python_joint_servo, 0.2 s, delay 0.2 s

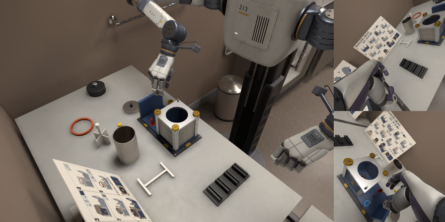R joints 93 56 -105 137 45 -69 74, 439 -153 1063, 1 -5 -100, 96 29 0, 37, tips 15 21 124, 24 72 125, 6 73 125, -10 40 66, -22 39 59. L joints 82 94 -86 125 86 -50 3, 433 354 1098, 0 0 -100, -88 48 0, 20, tips 17 -23 106, 17 -72 108, 6 -44 74, -10 -40 66, -22 -39 59. Torso joints 810. Base. Camera 907 404 1678, -46 -53 -71, -73 68 -3
right.servo_j([1.627, 0.978, -1.838, 2.396, 0.785, -1.210, 1.288])
right.gripper.move(0.037)
right.move_thumb(0.015, 0.021, 0.124)
right.move_index(0.024, 0.072, 0.125)
right.move_middle(0.006, 0.073, 0.125)
right.move_ring(-0.010, 0.040, 0.066)
right.move_little(-0.022, 0.039, 0.059)
left.servo_j([1.428, 1.645, -1.493, 2.188, 1.508, -0.868, 0.061])
left.gripper.move(0.020)
left.move_thumb(0.017, -0.023, 0.106)
left.move_index(0.017, -0.072, 0.108)
left.move_middle(0.006, -0.044, 0.074)
left.move_ring(-0.010, -0.040, 0.066)
left.move_little(-0.022, -0.039, 0.059)
torso.move(0.810)
base.move(0.000, 0.000, 0.000)

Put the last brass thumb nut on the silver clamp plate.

right.servo_j([1.678, 1.273, -1.955, 2.408, 1.122, -0.753, 0.296])
right.gripper.move(0.036)
right.move_little(-0.021, 0.039, 0.058)
left.servo_j([1.428, 1.644, -1.493, 2.186, 1.508, -0.870, 0.061])
left.move_middle(0.006, -0.043, 0.073)
left.move_little(-0.021, -0.039, 0.059)
